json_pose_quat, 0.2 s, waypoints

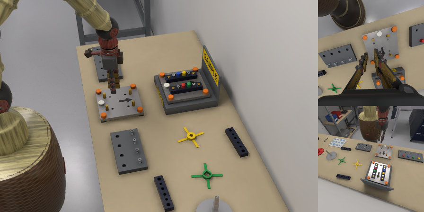R 431 241 159, 1 1 -100, 22 98 1, 20. Base. Camera 308 -1055 1298, 17 70 -69, 97 -23 0
{"arm": {"position": [0.431, 0.241, 0.159], "rotation": [0.005, 0.111, 0.994, 0.006], "gripper": 0.020}, "base": [0.000, 0.000, 0.000]}

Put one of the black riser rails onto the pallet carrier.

{"arm": {"position": [0.482, 0.211, 0.165], "rotation": [0.004, 0.177, 0.984, 0.002], "gripper": 0.052}}
